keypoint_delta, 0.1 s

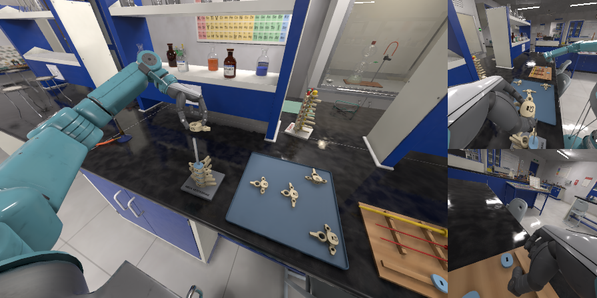R 699 481 28, 43 90 12, 27 0 -96, 28, tips 16 17 107, 16 76 107, 6 44 74. L -90 240 413, 17 77 -62, -97 1 -26, 20, tips 15 -22 124, 15 -70 125, 7 -44 63. Base. Head 23 40. Camera 528, 0 64 77, 100 0 0

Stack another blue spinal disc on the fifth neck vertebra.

R500500500t500500500i500499500m500500500 L494512501510500502481500493t501490498i501510498m500500500 B500500500
